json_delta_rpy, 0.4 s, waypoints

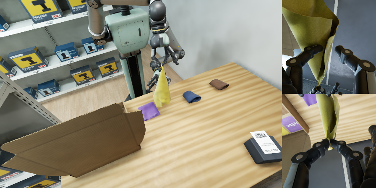R 578 22 403, 33 -9 -94, 25 97 0, 0, tips 0 -7 145, 23 78 145, 0 6 148, -23 78 145. L 555 54 202, 98 -20 0, 20 98 0, 22, tips 0 20 145, 23 -103 129, 0 -19 147, -23 -103 129. Base. Camera 1082 -229 805, -65 15 -74, 35 93 -12

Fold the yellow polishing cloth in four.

{"right": {"position": {"x": 0.6, "y": 0.4, "z": -0.6}, "thumb": {"thumb_x": 0.0, "thumb_y": 12.6, "thumb_z": -5.3}, "index": {"index_x": 0.0, "index_y": -0.1, "index_z": -0.3}, "middle": {"middle_x": 0.0, "middle_y": -19.0, "middle_z": -9.6}, "ring": {"ring_x": 0.0, "ring_y": 0.5, "ring_z": -0.4}}, "left": {"position": {"x": -0.7, "y": -1.9, "z": 0.0}, "rotation": {"roll": 0.1, "pitch": 0.0, "yaw": 0.3}, "grip": 0.13, "thumb": {"thumb_x": 0.0, "thumb_y": -3.0, "thumb_z": -1.0}, "index": {"index_x": 0.0, "index_y": 1.0, "index_z": 1.0}, "middle": {"middle_x": 0.0, "middle_y": 4.0, "middle_z": -1.0}, "ring": {"ring_x": 0.0, "ring_y": 1.0, "ring_z": 1.0}}, "base": {"forward": 0.0, "left": -0.6, "turn_left": 0.0}}
